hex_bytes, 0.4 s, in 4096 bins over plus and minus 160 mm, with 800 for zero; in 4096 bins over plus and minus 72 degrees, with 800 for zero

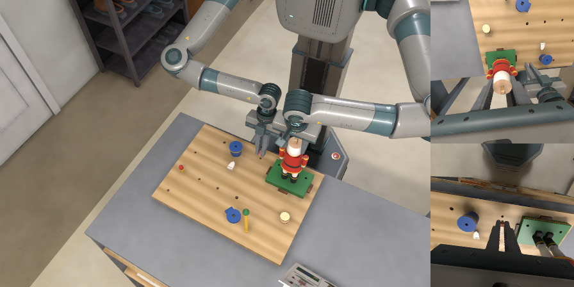R 81 1191 786, -9 98 -18, 87 -1 -50, 11. L 178 1009 682, 9 98 19, -89 -1 47, 45. Base. Camera 2101, -6 82 57, 100 7 0

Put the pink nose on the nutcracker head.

5CD87155F7045FF80AFF9800800800800800800BA8800800800
